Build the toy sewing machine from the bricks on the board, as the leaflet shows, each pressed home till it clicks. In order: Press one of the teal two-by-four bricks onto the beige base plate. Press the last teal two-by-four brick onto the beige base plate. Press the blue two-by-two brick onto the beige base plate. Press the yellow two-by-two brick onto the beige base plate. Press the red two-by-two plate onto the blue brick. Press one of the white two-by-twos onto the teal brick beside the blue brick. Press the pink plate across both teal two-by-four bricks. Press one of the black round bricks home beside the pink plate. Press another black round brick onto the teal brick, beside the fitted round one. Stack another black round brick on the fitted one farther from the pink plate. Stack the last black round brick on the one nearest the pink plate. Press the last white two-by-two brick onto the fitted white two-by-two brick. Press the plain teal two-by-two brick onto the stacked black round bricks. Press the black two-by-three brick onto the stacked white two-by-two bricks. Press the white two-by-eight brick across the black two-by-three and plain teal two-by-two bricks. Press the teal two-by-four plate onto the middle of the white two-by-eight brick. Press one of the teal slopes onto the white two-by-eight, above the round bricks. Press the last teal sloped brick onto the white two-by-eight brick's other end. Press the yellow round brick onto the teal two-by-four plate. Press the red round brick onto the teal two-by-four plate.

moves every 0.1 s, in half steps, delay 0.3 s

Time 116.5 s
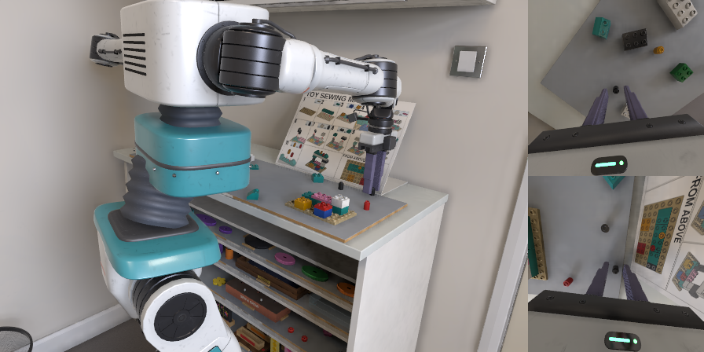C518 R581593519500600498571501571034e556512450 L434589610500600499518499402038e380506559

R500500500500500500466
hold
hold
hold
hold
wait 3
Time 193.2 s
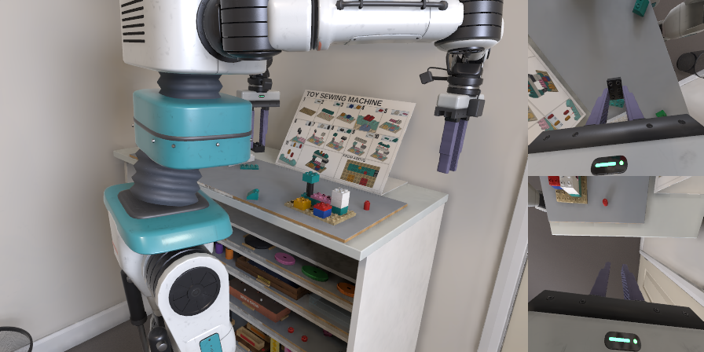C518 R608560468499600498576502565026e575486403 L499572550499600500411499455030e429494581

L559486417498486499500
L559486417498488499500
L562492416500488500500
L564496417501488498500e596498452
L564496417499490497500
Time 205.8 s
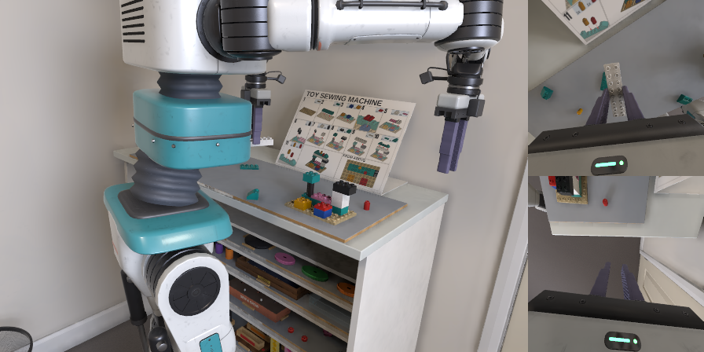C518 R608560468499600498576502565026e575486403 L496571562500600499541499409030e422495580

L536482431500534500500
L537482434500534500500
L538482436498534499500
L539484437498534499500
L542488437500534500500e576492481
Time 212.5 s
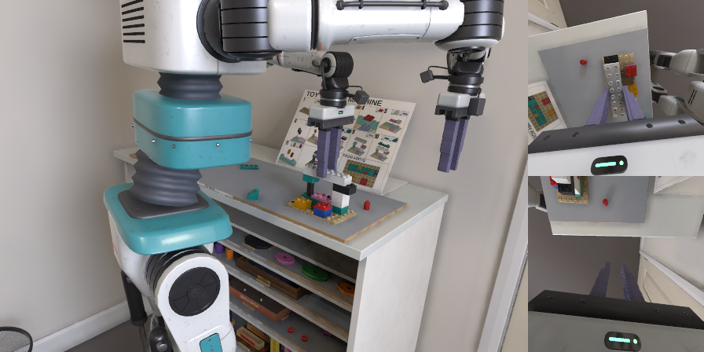C518 R608560468499600498576502565026e575486402 L544573487500600499430499429030e499500547

hold
hold
L500500500499500502515
hold
hold
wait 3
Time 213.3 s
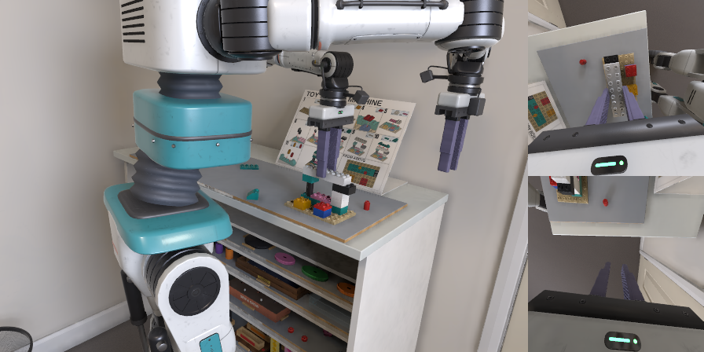C518 R608560468499600498576502565026e575486402 L544573487499600499430499429040e499500547

L500492500
L500482500
L501468503
L496460510500498500500
L482464529500494500500
L466474550500490500500
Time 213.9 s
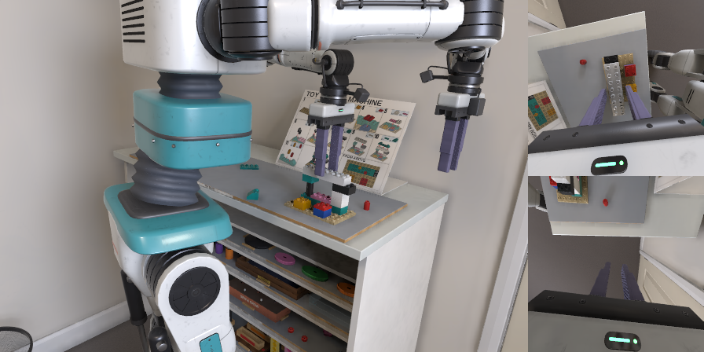C518 R608560468499600498576502565026e575486402 L544571487499600499430498429045e499499548

R499500502 L456488567500484500500
L450502575502480501500
L447508580502478501500
L446508582500478500500
L448508583499476502500
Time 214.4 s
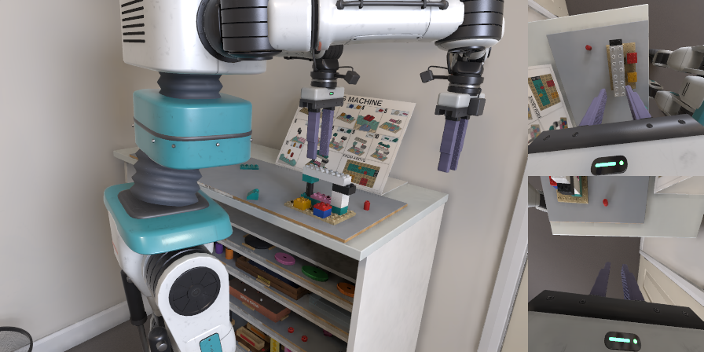C518 R608560468499600498576502565026e575486402 L537563497500600499436499423045e491495557

L450508584501474503500
L452510583502474501500
L452516581502474501500
L450524580501474503500
L449530581501474503500
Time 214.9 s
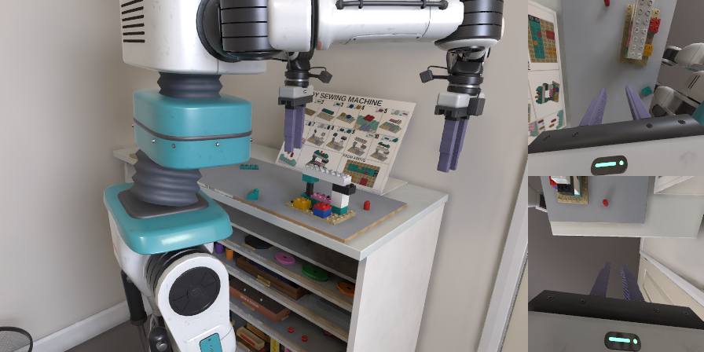C518 R608560468499600498576502565026e575486402 L523565520500600499455499411045e469496574

L449532581500474500500
L448530579500474500500e414498510
L451532578502476501500
L456534578502476501500
L456536578502478501500
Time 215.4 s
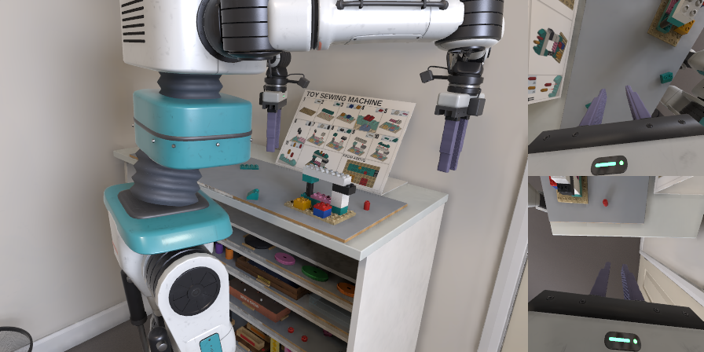C518 R608560468499600498576502565026e575486402 L509572543500600498479499402045e443498581

L457536577500480500500
L463544562500482500500
L473550547503486499500
L486550526503492499500
L495544508500496500500
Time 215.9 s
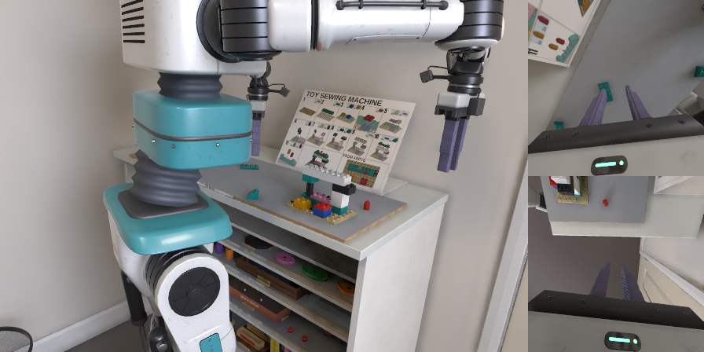C518 R608560468499600498576502565026e575486402 L496582565500600499501499400045e424498580

L501532503
L502520501
L500510500
hold
hold
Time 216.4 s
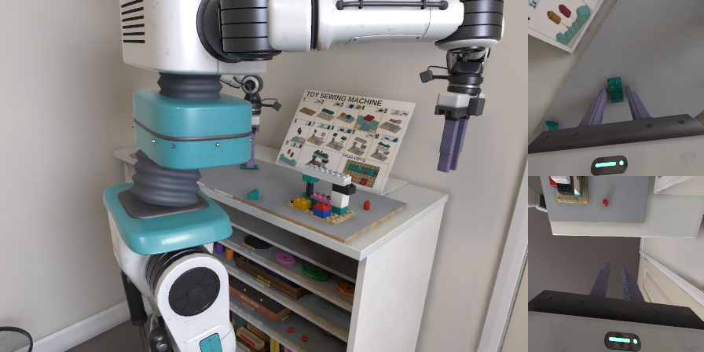C518 R608560468499600498576502565026e575486402 L492594571500600499508499400045e422500580

L500502500
L500504500
hold
hold
hold
L500500500500500500460
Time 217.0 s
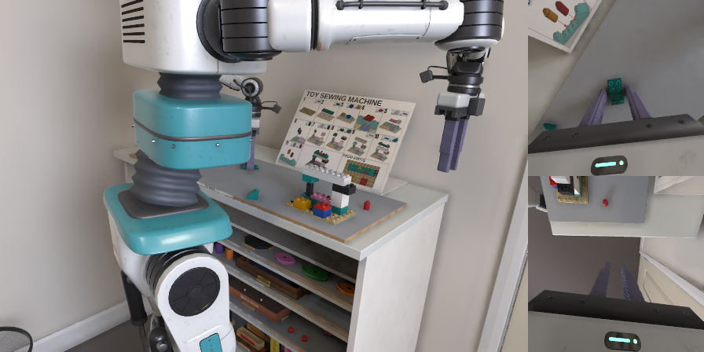C518 R608560468499600498576502565026e575486402 L492596571500600499508499400045e422501580

L500500500500500500460
L500500500500500500460
hold
L500500500500500500469
hold
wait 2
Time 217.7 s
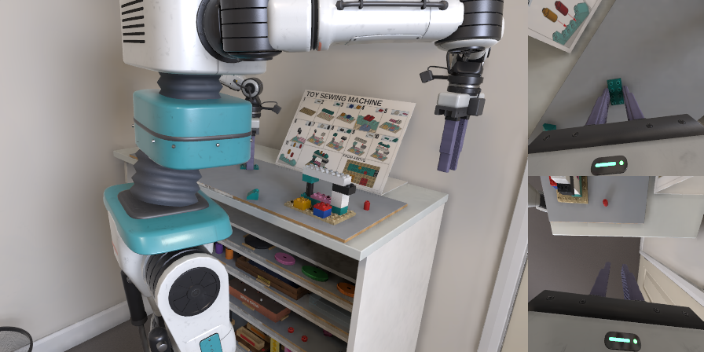C518 R608560468499600498576502565026e575486402 L492596571500600499508499400031e422501580

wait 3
L502492501
L502482501
L500468500
L502458497500502500500e494482501
L509446486500506500500
L517438473499512502500
L529444450499516502500
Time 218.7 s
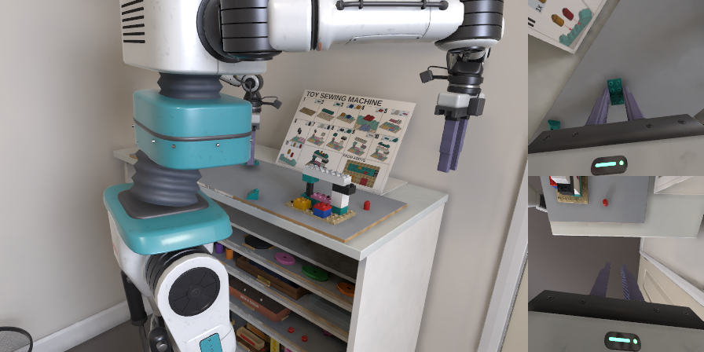C518 R608560468499600498576502565026e575486402 L493590571501600499508499400031e421500580

L541456431500518500500
L545464424500522500500
L546464423499524502500
L546464420499524502500e578492500
L547464418500524500500
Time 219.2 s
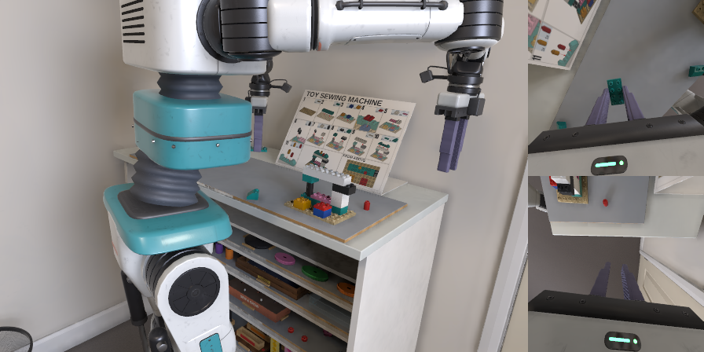C518 R608560468499600498576502565026e575486402 L500576559500600499494499400031e427497581

L547464418500526500500
L548464419498526499500
L548468419498526499500
L546472420500526500500
L548480419500526500500e589486464
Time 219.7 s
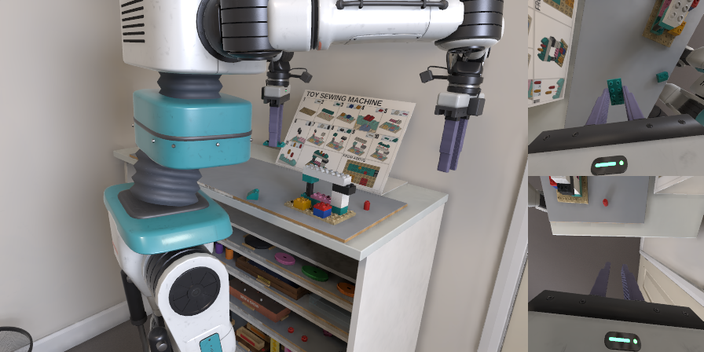C518 R608560468499600498576502565026e575486402 L513566536499600500470500405031e449495580

L552488417498526499500
L555494416498526499500
L554498418498524499500
L553502420498522499500
L552502421498520499500
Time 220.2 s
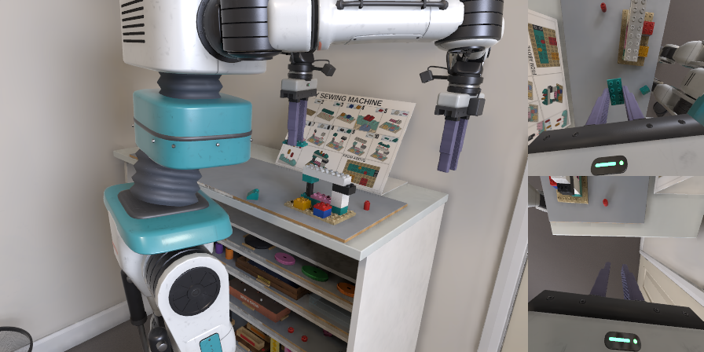C518 R608560468499600498576502565026e575486402 L527560513499600500447499415031e474493571

L548504427498518499500
L542510437499514497500
L530520455501508498500
L519528474
L510526488498502499500
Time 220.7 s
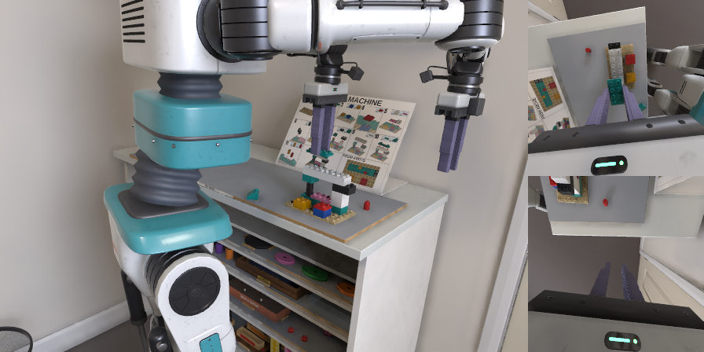C518 R608560468499600498576502565026e575486402 L541561492498600499432498427031e495494554

L502518497
L500508500
hold
hold
L499506502
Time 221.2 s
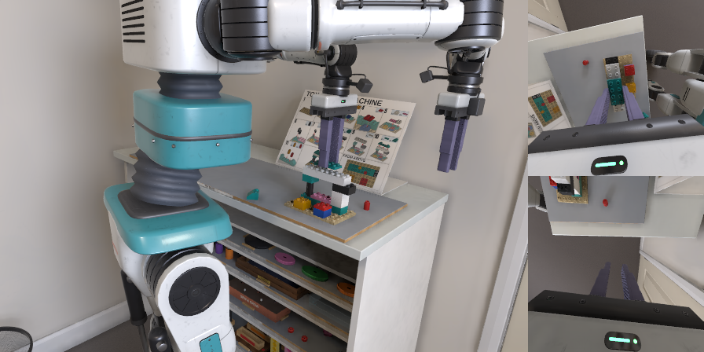C518 R608560468499600498576502565026e575486402 L545567486499600499429498429031e499497547

L499510502500498500500
L499510502
L500510500
hold
hold
hold
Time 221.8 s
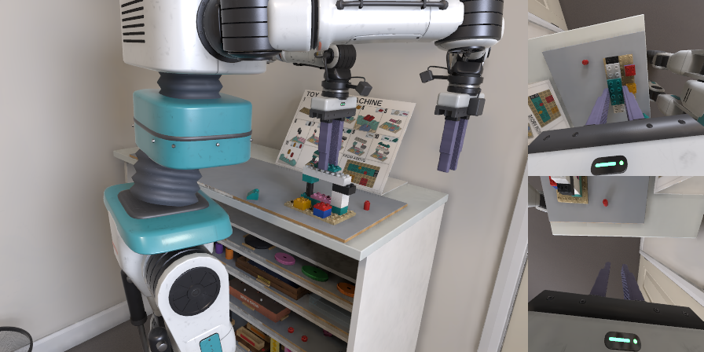C518 R608560468499600498576502565026e575486402 L545568487499600499430499428031e499498547

hold
L500502500
hold
L498504499
hold
L498502499
hold
L498502499
L498502499
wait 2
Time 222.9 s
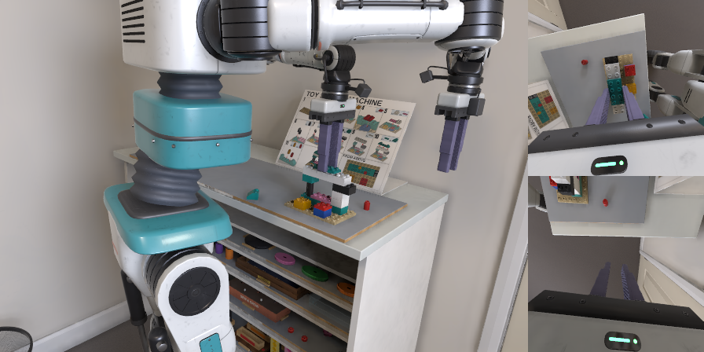C518 R608560468499600498576502565026e575486402 L544569486499600499430499428031e499498547

hold
L498506499
L498510499
L498516499
L498520499
L498524499
hold
L498524499
L498522499
hold
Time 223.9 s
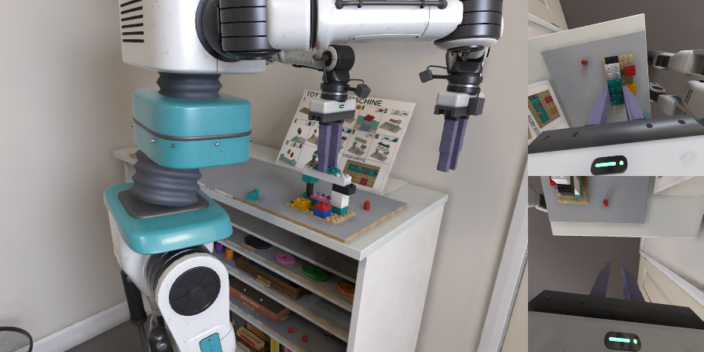C518 R608559468499600498576502565026e575486402 L544570486500600499430499429031e499498547

L498524499
hold
hold
R503496499 L500502500
L498502499
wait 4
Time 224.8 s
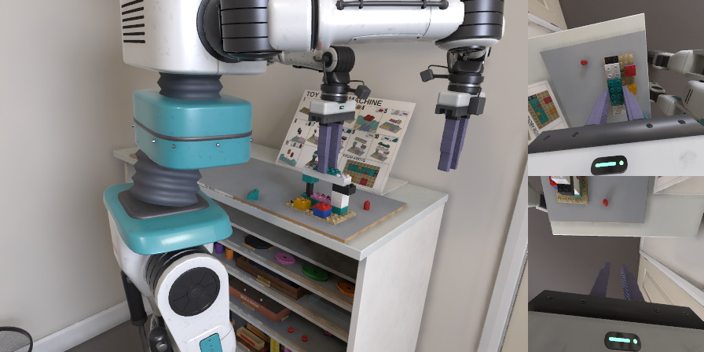C518 R608559468499600498576502565026e575486402 L544570486499600499430499429031e499499547

L500502500500500500517
hold
hold
hold
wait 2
L500500500
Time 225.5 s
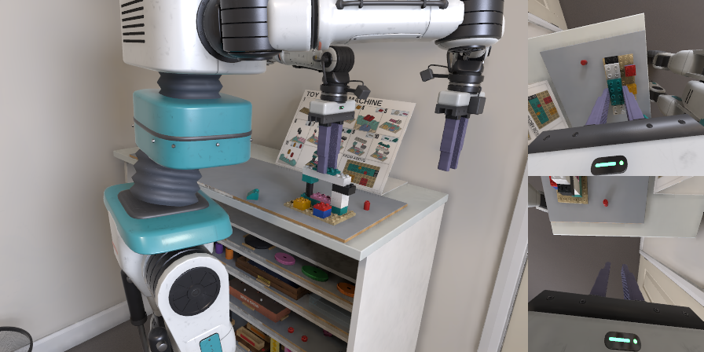C518 R608559468499600498576502565026e575486402 L544570486499600499430499429038e499499547

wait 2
L500492500
L500482500
L499468502
L493460503500498500500
L468464510500490500500
L440476517500482500500
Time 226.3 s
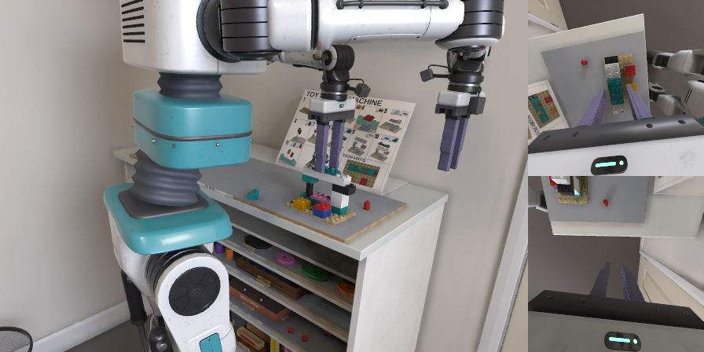C518 R608559468499600498576502565026e575486402 L544568486499600499430499429048e499498547

R499500502 L417492523501476503500
L403506527501470503500
L401516530499466502500
L405520530499464502500
L412534527501464503500
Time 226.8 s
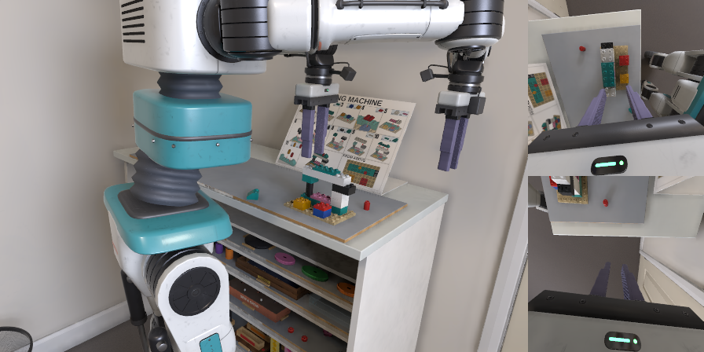C518 R608559468499600498576502565026e575486402 L529561490500600499442499419048e491495558

L421550524501464503500
L430564522501466503500
L439572518502468501500
L459576512500472500500
L480574509500478500500
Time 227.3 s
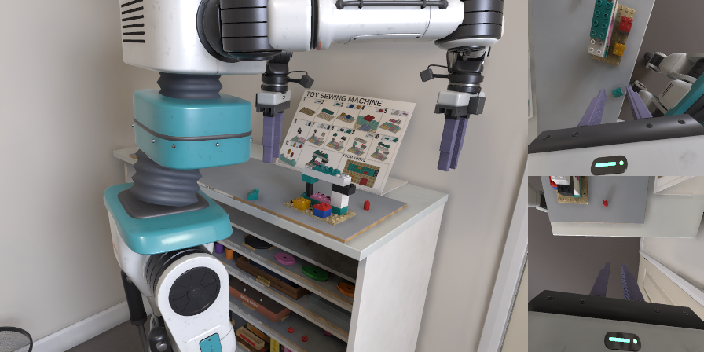C518 R608559468499600498576502565026e575486402 L507569497500600499470499405048e479499567

L491564506502488501500
L498552503500494500500
L502536501
L502522501
L500510500
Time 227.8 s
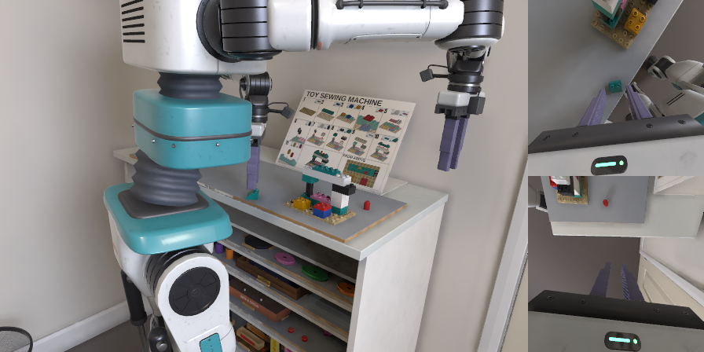C518 R608559468499600498576502565026e575486402 L497589501500600499492499400048e470512570

hold
hold
L500500500500500500460
L500500500500500500460
L500500500500500500460
L500500500500500500460
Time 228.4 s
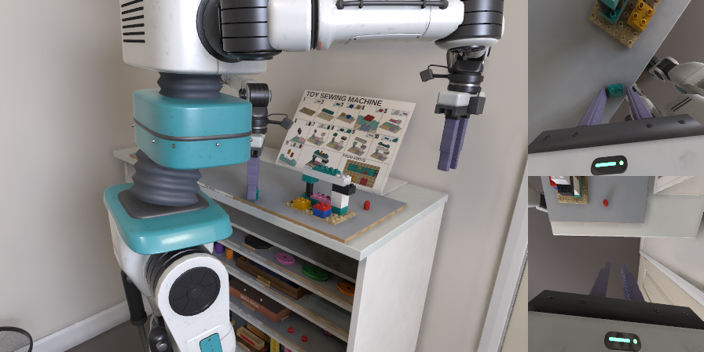C518 R608559468499600498576502565026e575486402 L497594501500600499493499400048e469515569

L500500500500500500490
L500500500500500500490
L500500500500500500490
hold
hold
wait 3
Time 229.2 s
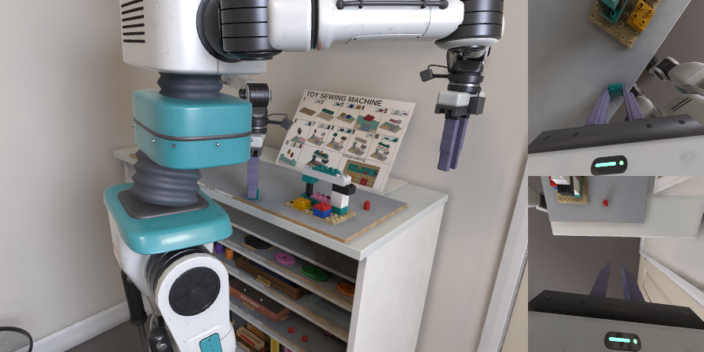C518 R608559468499600498576502565026e575486402 L497594501500600499493499400031e469515569

L500492500
L500484500e506486501
L503472499
L503458499500502500500
L502442501499512502500
L506432501499520502500
L517428499502526501500
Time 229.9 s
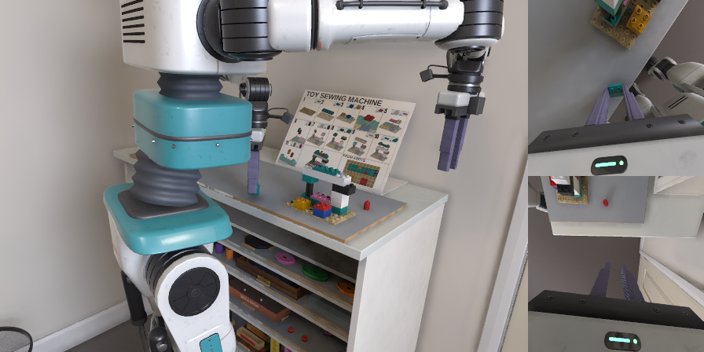C518 R608559468499600498576502565026e575486402 L498589501500600499493499400031e470512570

L528426494502532501500
L540434492500534500500
L550446491499534502500
L559458490499532502500
L564468488500532500500
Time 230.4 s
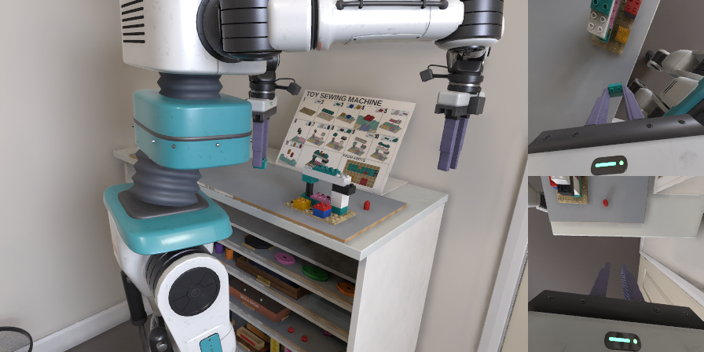C518 R608559468499600498576502565026e575486402 L503570500500600499470499405031e474501570

L572478491501534498500e535478475
L576486491499534497500
L575496493498530499500
L568502493500524500500
L553514495501514498500
